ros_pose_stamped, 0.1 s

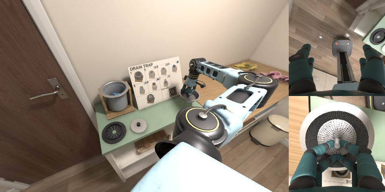R 168 -711 90, 0 0 -100, 33 94 0, 8, tips 19 -12 130, 19 13 131, -19 6 128, -19 -6 128. L 462 114 331, 0 0 -100, 0 -100 0, 112, tips 19 66 131, 19 -66 131, -19 -66 131, -19 66 131. Base. Head -56 41. Camera 100 -72 568, 42 -62 -66, -82 -57 0
right_pose: {position: {x: 0.1682, y: -0.7107, z: 0.0898}, orientation: {x: 0.166, y: 0.986, z: -0.002, w: 0.000}}
right_gripper: {position: 0.0083}
right_thumb: {thumb_x: 0.0190, thumb_y: -0.0116, thumb_z: 0.1304}
right_index: {index_x: 0.0186, index_y: 0.0129, index_z: 0.1308}
right_middle: {middle_x: -0.0186, middle_y: 0.0055, middle_z: 0.1284}
right_ring: {ring_x: -0.0186, ring_y: -0.0057, ring_z: 0.1282}
left_pose: {position: {x: 0.4619, y: 0.1143, z: 0.3312}, orientation: {x: -1.000, y: 0.000, z: 0.001, w: 0.001}}
left_gripper: {position: 0.1117}
left_thumb: {thumb_x: 0.0186, thumb_y: 0.0661, thumb_z: 0.1310}
left_index: {index_x: 0.0186, index_y: -0.0661, index_z: 0.1310}
left_middle: {middle_x: -0.0186, middle_y: -0.0661, middle_z: 0.1310}
left_ring: {ring_x: -0.0186, ring_y: 0.0661, ring_z: 0.1310}
base: {forward: 0.0000, left: 0.0000, turn_left: 0.000}
head: {pan: -0.969, tilt: 0.724}

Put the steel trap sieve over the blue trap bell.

right_pose: {position: {x: 0.1730, y: -0.6989, z: 0.1023}, orientation: {x: 0.166, y: 0.986, z: -0.002, w: 0.000}}
right_gripper: {position: 0.0000}
right_thumb: {thumb_x: 0.0190, thumb_y: -0.0007, thumb_z: 0.1258}
right_index: {index_x: 0.0186, index_y: -0.0061, index_z: 0.1218}
right_middle: {middle_x: -0.0186, middle_y: -0.0061, middle_z: 0.1227}
right_ring: {ring_x: -0.0186, ring_y: 0.0058, ring_z: 0.1226}
left_pose: {position: {x: 0.4617, y: 0.1146, z: 0.3314}, orientation: {x: -1.000, y: 0.000, z: 0.000, w: 0.000}}
base: {forward: -0.0001, left: 0.0000, turn_left: 0.000}
